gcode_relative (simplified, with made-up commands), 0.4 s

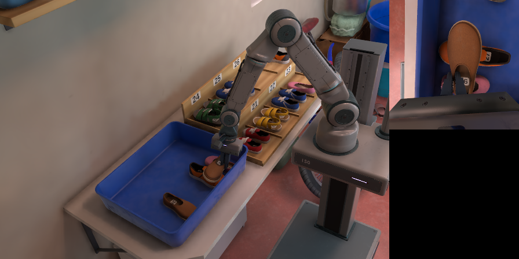R 346 -325 61, 19 -8 -98, 20 -97 11, 6. Base. Camera 1201 318 1076, -59 -53 -61, -59 80 -12

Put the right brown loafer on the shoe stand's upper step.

G91 G1 X0.5 Y-1.0 Z20.1 A0.0 B0.0 C0.0 S0.0
